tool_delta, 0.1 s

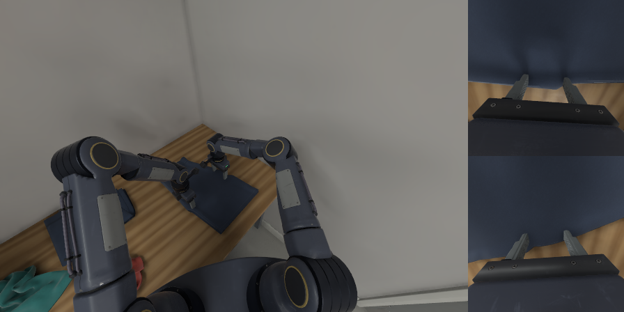R -76 766 564, 0 100 0, -75 0 66, 70. L -220 767 401, 0 100 0, 75 0 -66, 69. Base. Head -12 48. Camera 1603, 0 75 67, 100 0 0

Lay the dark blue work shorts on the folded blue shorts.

R499500513500500500500 L500501513500500500500 B500500500 E500501
